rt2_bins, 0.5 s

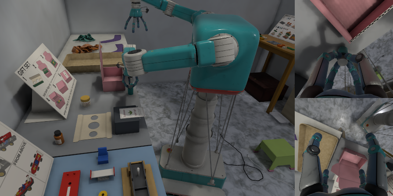R 498 -300 1077, 0 0 -100, 0 100 0, 126, tips 0 -73 123, 72 0 123, 0 72 123, -72 0 123. L 457 21 818, 0 0 -100, 40 -92 0, 18, tips 0 12 124, 16 0 123, 0 -20 124, -16 0 123. Base. Camera 189 986 1365, 14 -83 -54, -98 -18 3

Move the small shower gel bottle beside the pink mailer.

0 128 128 128 128 128 128 0 128 128 128 128 128 128 128 128 128 128 128 128 128 128 128 128 128 128 192 128 142 132 143 129 133 128 111 133 113 129 133 128 128 128
